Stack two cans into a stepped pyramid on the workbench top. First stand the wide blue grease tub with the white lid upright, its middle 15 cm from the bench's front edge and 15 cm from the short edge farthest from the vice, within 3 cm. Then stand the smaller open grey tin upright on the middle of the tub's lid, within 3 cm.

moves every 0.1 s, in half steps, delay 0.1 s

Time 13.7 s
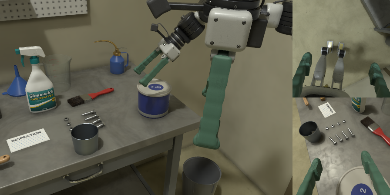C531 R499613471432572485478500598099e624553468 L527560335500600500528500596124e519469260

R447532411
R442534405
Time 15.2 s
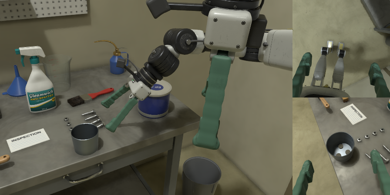C531 R475627431432572485478500598124e598575463 L527560335500600500528500596124e519469260

R467542492
R453556490
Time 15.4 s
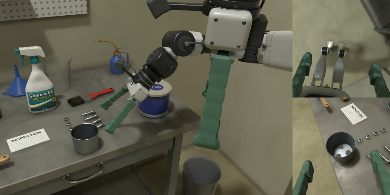C531 R472630430432572485478500598124e595578462 L528560335500600500528500596124e519469260

R447564488
R448564486
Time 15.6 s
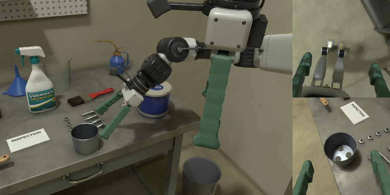C531 R466637429432572484478500598124e590582459 L527560336500600500528500596124e519469260

R455556488
R465546492500500500460
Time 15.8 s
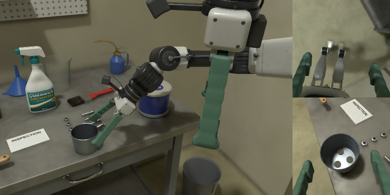C531 R461644427432572484478500597124e586586456 L527560336500600500528500596124e519469260

R474530495500500500460e476510485
R482516496502500501460
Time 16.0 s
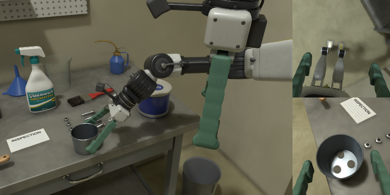C531 R458648427432572484478501597124e584588455 L527560335500600500528500596124e519469260

R492506499502502501462
hold
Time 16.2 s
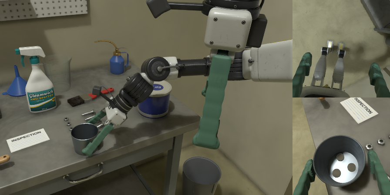C531 R456650427432572484478500597099e582588454 L527560335500600500528500596124e519469260

hold
hold
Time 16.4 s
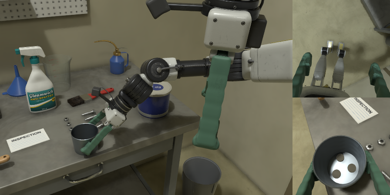C531 R456650427432572485478500598090e582588454 L527560335500600500528500596124e519469260

hold
hold
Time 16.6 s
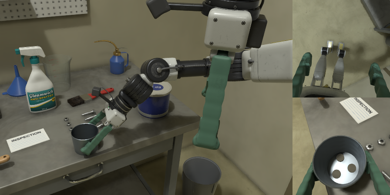C531 R456650427432572485478500598090e582588454 L527560335500600500528500596124e519469260

R503488503
R508472507
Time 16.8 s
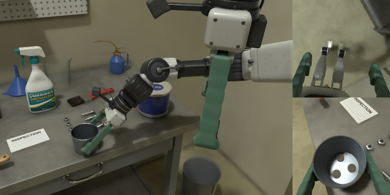C531 R456650427432572485478500598089e582588454 L527560335500600500528500596124e519469260

R517448517
R527428526
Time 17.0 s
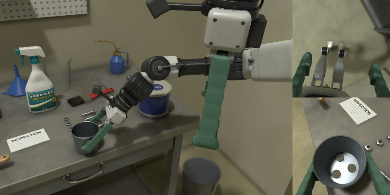C531 R457646428432572485478500598090e584585456 L527560336500600500528500596124e519469260

R537416534
R543412541
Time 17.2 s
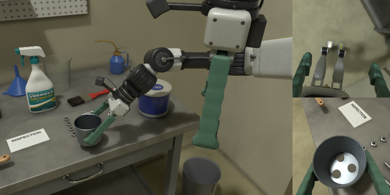C531 R460637431432572485479500598090e587581459 L527560335500600500528500596124e519469260

R548414549
R553422555
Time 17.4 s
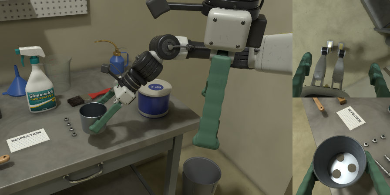C531 R465628436432572486479499598090e592575462 L527560335500600500528500596124e519469260

R559430561
R563440567e566444523
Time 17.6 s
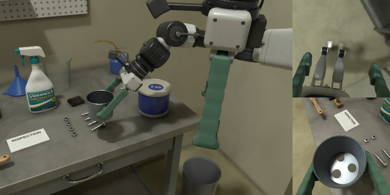C531 R471620442432572485479500598090e598570465 L527560335500600500528500596124e519469260

R570454572
R572468572
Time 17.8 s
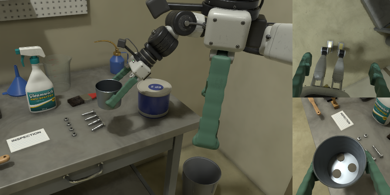C531 R476615447432572485479500598090e602567466 L527560335500600500528500596124e519469260

R576482574
R576492578
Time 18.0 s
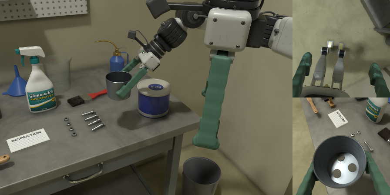C531 R486611457432572485478500598089e615559468 L527560335500600500528500596124e519469260

R576498578
R574502577
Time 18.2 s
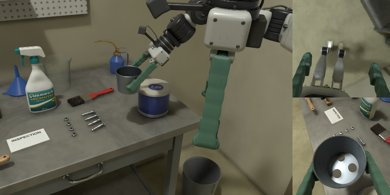C531 R493611463432572485478500598089e619556468 L527560335500600500528500596124e519469260

R574504577
R573506575
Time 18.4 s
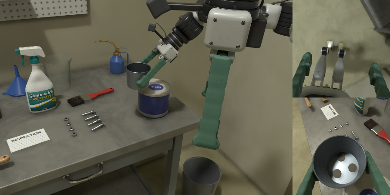C531 R501611472432572485478500598089e627550467 L527560336500600500528500596124e519469260

R563512563
R548520549
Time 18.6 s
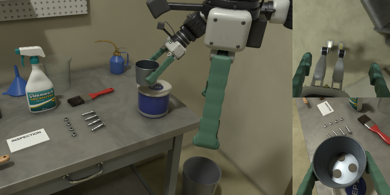C531 R509611480432572485478500598089e632544466 L527560335500600500528500596124e519469260

R531522532
R517518517
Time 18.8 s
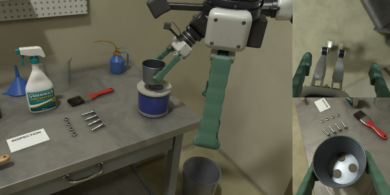C531 R514613485432572485478500598089e635541466 L527560335500600500528500596124e519469260

R508510507
hold
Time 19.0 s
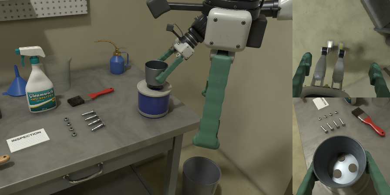C531 R517616487432572485478500598089e636540465 L527560336500600500528500596124e519469260

hold
hold
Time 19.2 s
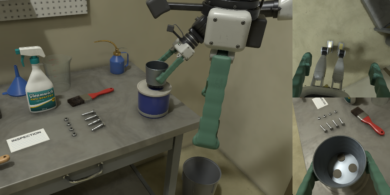C531 R517616488432572485478500598089e636540465 L527560336500600500528500596124e519469260

hold
hold
R498500499
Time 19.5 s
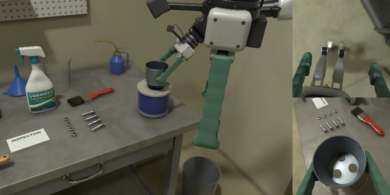C531 R517616488432572485478500598089e636540465 L527560336500600500528500596124e519469260

hold
hold
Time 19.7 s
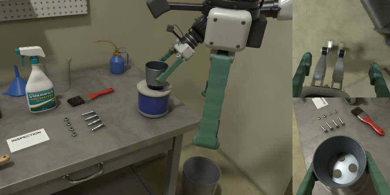C531 R517616488432572485478500598089e636540465 L527560336500600500528500596124e519469260

hold
R500508500
R500518500
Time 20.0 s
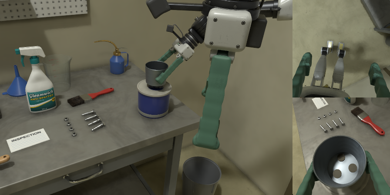C531 R517616488432572485478500598089e635541466 L527560335500600500528500596124e519469260

R501520498
R500516500
